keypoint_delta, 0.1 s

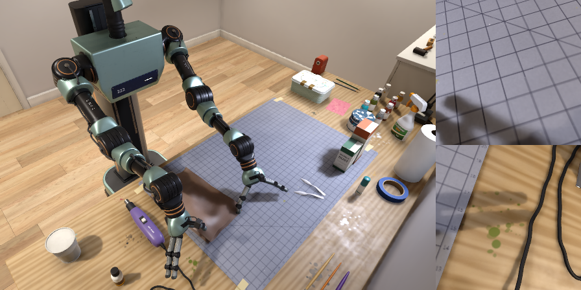R -53 854 397, 29 86 -42, -43 -27 -86, 126, tips 0 -103 126, 12 102 128, -12 101 129. L 208 904 621, 39 73 -56, -89 13 -44, 126, tips 0 102 125, 12 -102 129, -12 -102 129. Camera 916, 3 70 72, 100 -4 0

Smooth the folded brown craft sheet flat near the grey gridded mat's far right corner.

R512503511475510508487505504t500500499i500499500m500501499 L498506499504504504502496504t500498502i500500500m500499499
